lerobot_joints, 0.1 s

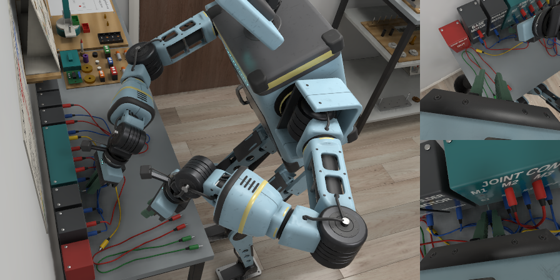R joints 97 -4 -85 71 37 -80 77, 597 86 41, 52 0 -85, -1 -100 -1, 11. L joints 123 75 -95 125 85 -60 9, 482 284 175, 37 -32 -87, -67 -75 -1, 23. Torso joints 386. Base. Camera 668 898 1110, -32 -62 -72, -94 33 13
{"right_j1.pos": 96.7, "right_j2.pos": -3.7, "right_j3.pos": -84.8, "right_j4.pos": 70.7, "right_j5.pos": 36.9, "right_j6.pos": -80.5, "right_j7.pos": 77.1, "right_grip.pos": 10, "left_j1.pos": 123.3, "left_j2.pos": 74.9, "left_j3.pos": -95.5, "left_j4.pos": 124.8, "left_j5.pos": 85.3, "left_j6.pos": -59.7, "left_j7.pos": 9.4, "left_grip.pos": 21, "t1.pos": 386.1, "forward.pos": 0.0, "left.pos": 0.0, "turn_left.pos": 0.0}

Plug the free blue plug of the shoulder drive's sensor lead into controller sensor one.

{"right_j1.pos": 97.0, "right_j2.pos": -4.1, "right_j3.pos": -85.1, "right_j4.pos": 69.0, "right_j5.pos": 37.0, "right_j6.pos": -79.2, "right_j7.pos": 76.5, "right_grip.pos": 0, "left_j1.pos": 123.2, "left_j2.pos": 74.9, "left_j3.pos": -95.6, "left_j4.pos": 124.8, "left_j5.pos": 85.2, "left_j6.pos": -59.6, "left_j7.pos": 9.4, "left_grip.pos": 21, "t1.pos": 387.0, "forward.pos": 0.0, "left.pos": 0.0, "turn_left.pos": 0.0}
